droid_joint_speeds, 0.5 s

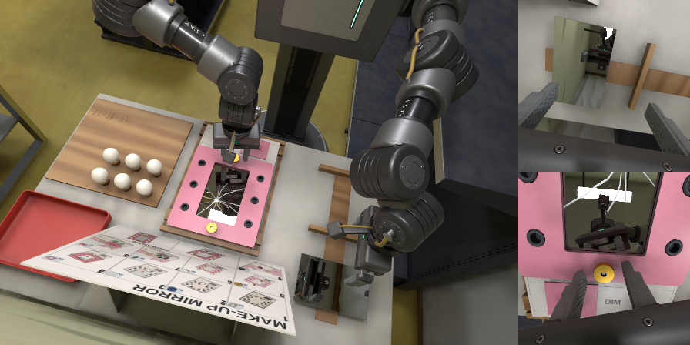R joints 105 20 -114 112 -67 7 166, 473 -153 49, -1 0 -100, 24 -97 0, 45. L joints 105 -9 -147 29 -70 59 -143, 698 147 146, 0 -1 -100, -100 9 0, 110. Torso joints 652. Base. Camera 899 -81 767, -48 0 -88, -18 98 10

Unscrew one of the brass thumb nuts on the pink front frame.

[-0.03, 0.00, -0.01, -0.01, 0.01, -0.04, 0.00, 0.59, 0.00, 0.00, 0.00, 0.00, 0.00, 0.00, 0.00, 0.00, 0.000, 0.000, 0.000, 0.000]
